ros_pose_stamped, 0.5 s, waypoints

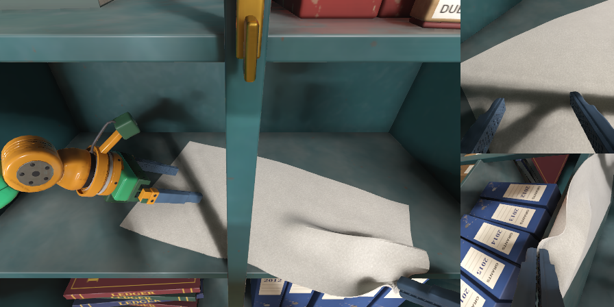R 277 -249 3, 65 49 -58, 47 35 81, 2. L 455 92 33, 49 -60 -63, -78 -62 -1, 80. Head 0 38. Camera 138 0 351, 79 0 -61, 0 -100 0
right_pose: {position: {x: 0.2773, y: -0.2494, z: 0.0034}, orientation: {x: 0.400, y: 0.795, z: 0.409, w: 0.202}}
right_gripper: {position: 0.0022}
left_pose: {position: {x: 0.4551, y: 0.0916, z: 0.0328}, orientation: {x: 0.812, y: -0.394, z: 0.389, w: 0.184}}
left_gripper: {position: 0.0798}
head: {pan: 0.001, tilt: 0.658}

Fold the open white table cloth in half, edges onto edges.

right_pose: {position: {x: 0.2777, y: -0.2498, z: 0.0032}, orientation: {x: 0.400, y: 0.795, z: 0.410, w: 0.203}}
right_gripper: {position: 0.0000}
left_pose: {position: {x: 0.4504, y: -0.0046, z: 0.0285}, orientation: {x: 0.800, y: -0.408, z: 0.394, w: 0.196}}
